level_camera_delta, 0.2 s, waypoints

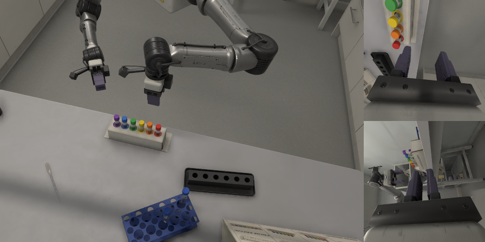R -251 940 826, 30 1 -95, 0 100 1, 13. L -21 766 647, 0 100 -1, 22 0 97, 50. Base. Camera 937, 7 81 58, 100 -8 0

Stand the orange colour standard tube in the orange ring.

R500500499 L511481547501500500500
